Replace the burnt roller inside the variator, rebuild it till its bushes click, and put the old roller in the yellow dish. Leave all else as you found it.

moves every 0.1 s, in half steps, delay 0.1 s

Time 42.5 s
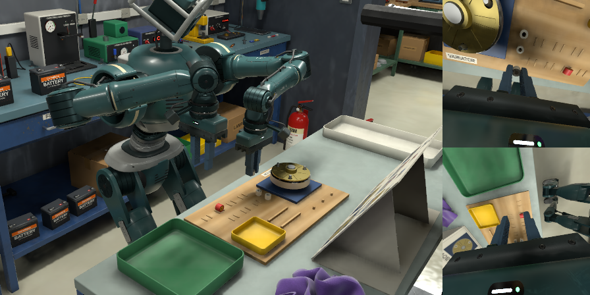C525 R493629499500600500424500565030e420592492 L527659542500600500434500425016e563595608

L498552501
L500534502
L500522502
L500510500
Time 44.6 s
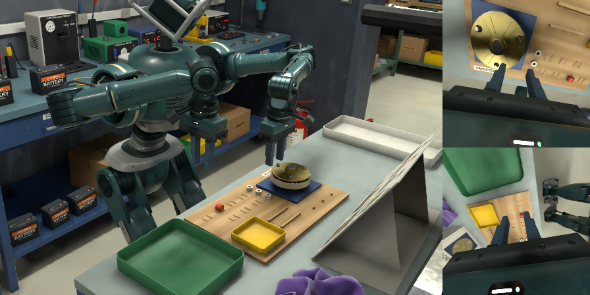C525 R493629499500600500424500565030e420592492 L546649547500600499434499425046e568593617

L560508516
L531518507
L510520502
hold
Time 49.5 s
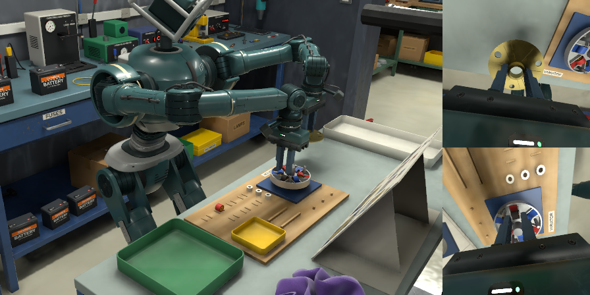C525 R550655544500600500424500565020e481597513 L574646593500600500434500425034e577596668

R503524497
R502526499
R500518498
hold
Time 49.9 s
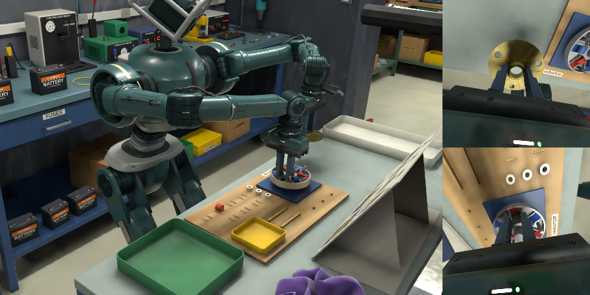C525 R550659543500600500424500565019e482599513 L574646593500600500434500425034e577596668

L500498500
R500502498500500500481
hold
hold
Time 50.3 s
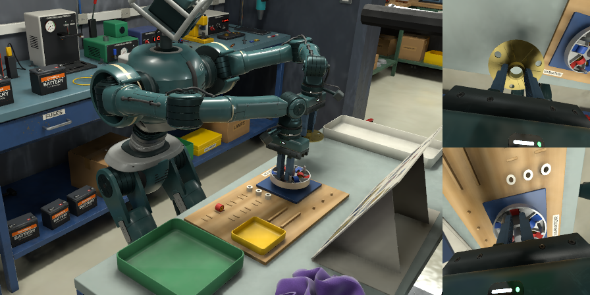C525 R550660543500600500424500565015e482599513 L574646593500600500434500425034e577596668

hold
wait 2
R500486500e500486502
R500468500
R500450500
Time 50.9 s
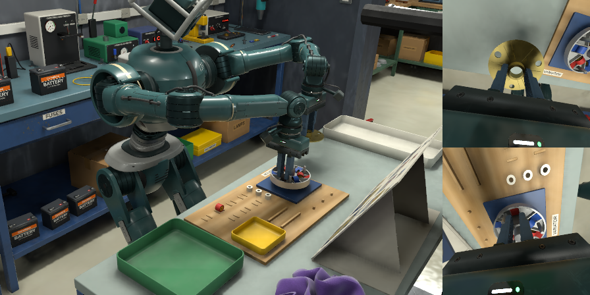C525 R550658543500600500424500565014e482598513 L574646593500600500434500425034e577596668

R496442493
R484452463
R473474432
R465492414
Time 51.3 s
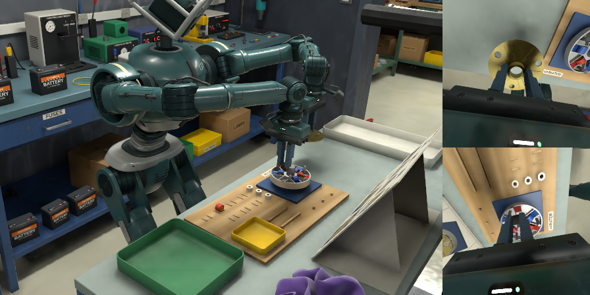C525 R548648538500600500424500565014e479593512 L574646593500600500434500425034e577596668

R460502409
R458508406
R460508407
R462506409
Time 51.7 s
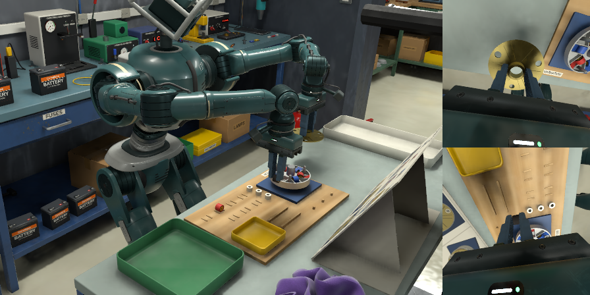C525 R540648518500600500424500565014e468594503 L574646593500600500434500425034e577596668

R462504409
R462506409
R463510409
R467526422e466510486
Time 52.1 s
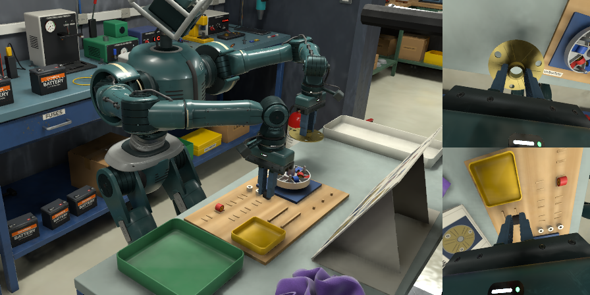C525 R532649499500600500424500565014e458596497 L574646593500600500434500425034e577596668

R473542438
R486542464
R493536484
R499520498
